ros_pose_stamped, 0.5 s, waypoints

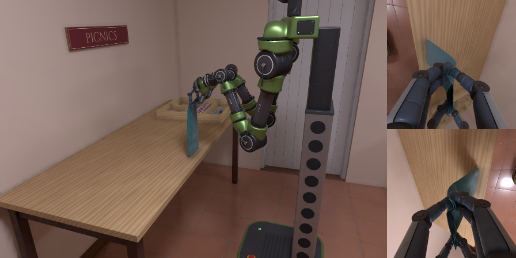R 519 -46 318, 52 9 -85, -85 -5 -53, 0, tips 0 -6 146, 12 5 147, -12 5 148. L 513 79 323, 52 -6 -85, 85 0 52, 0, tips 0 5 147, 12 -6 147, -12 -6 148. Base. Camera -78 1477 726, 36 -87 -34, -93 -38 -3
right_pose: {position: {x: 0.5188, y: -0.0457, z: 0.3184}, orientation: {x: -0.703, y: 0.655, z: -0.170, w: 0.219}}
right_gripper: {position: 0.0000}
right_thumb: {thumb_x: 0.0000, thumb_y: -0.0063, thumb_z: 0.1463}
right_index: {index_x: 0.0115, index_y: 0.0053, index_z: 0.1466}
right_middle: {middle_x: -0.0115, middle_y: 0.0051, middle_z: 0.1479}
left_pose: {position: {x: 0.5130, y: 0.0790, z: 0.3227}, orientation: {x: 0.687, y: 0.673, z: 0.174, w: 0.212}}
left_gripper: {position: 0.0000}
left_thumb: {thumb_x: 0.0000, thumb_y: 0.0052, thumb_z: 0.1469}
left_index: {index_x: 0.0115, index_y: -0.0064, index_z: 0.1473}
left_middle: {middle_x: -0.0115, middle_y: -0.0064, middle_z: 0.1479}
base: {forward: 0.0000, left: 0.0000, turn_left: 0.000}

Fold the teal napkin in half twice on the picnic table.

right_pose: {position: {x: 0.5571, y: -0.0453, z: 0.2946}, orientation: {x: -0.704, y: 0.656, z: -0.167, w: 0.214}}
right_thumb: {thumb_x: 0.0000, thumb_y: 0.0114, thumb_z: 0.1368}
right_index: {index_x: 0.0115, index_y: -0.0063, index_z: 0.1406}
right_middle: {middle_x: -0.0115, middle_y: -0.0109, middle_z: 0.1400}
left_pose: {position: {x: 0.5493, y: 0.0817, z: 0.2972}, orientation: {x: 0.686, y: 0.678, z: 0.166, w: 0.207}}
left_gripper: {position: 0.0002}
left_thumb: {thumb_x: 0.0000, thumb_y: -0.0135, thumb_z: 0.1374}
left_index: {index_x: 0.0115, index_y: 0.0072, index_z: 0.1410}
left_middle: {middle_x: -0.0115, middle_y: 0.0085, middle_z: 0.1412}
base: {forward: 0.0001, left: -0.0001, turn_left: 0.000}
